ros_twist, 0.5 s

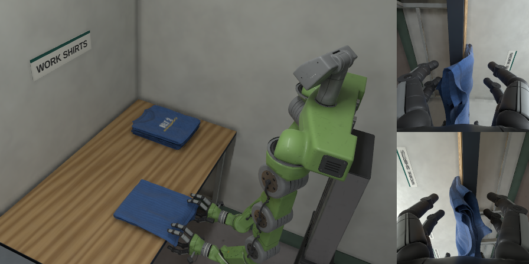R 466 -94 800, 100 0 -6, -6 0 -100, 92, tips 18 -54 147, 18 54 147, -18 51 147, -18 -47 147. L 467 109 800, 100 0 -5, 5 0 100, 93, tips 19 55 147, 18 -54 147, -18 -52 147, -18 52 147. Base. Camera 35 1124 2195, 27 -76 -59, -91 -40 9

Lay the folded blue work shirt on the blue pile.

right_twist: {linear: {x: 0.001, y: 0.000, z: 0.005}, angular: {x: 0.00, y: 0.00, z: 0.00}}
right_gripper: {position: 0.078}
right_thumb: {thumb_x: 0.000, thumb_y: 0.013, thumb_z: 0.000}
right_index: {index_x: 0.000, index_y: -0.012, index_z: 0.000}
right_middle: {middle_x: 0.000, middle_y: -0.014, middle_z: 0.000}
right_ring: {ring_x: 0.000, ring_y: 0.014, ring_z: 0.000}
left_twist: {linear: {x: -0.001, y: 0.000, z: 0.005}, angular: {x: 0.00, y: 0.00, z: 0.00}}
left_gripper: {position: 0.078}
left_thumb: {thumb_x: 0.000, thumb_y: -0.009, thumb_z: 0.000}
left_index: {index_x: 0.000, index_y: 0.015, index_z: 0.000}
left_middle: {middle_x: 0.000, middle_y: 0.012, middle_z: 0.000}
left_ring: {ring_x: 0.000, ring_y: -0.011, ring_z: 0.000}
cmd_vel: {linear: {x: 0.000, y: 0.000}, angular: {z: 0.000}}
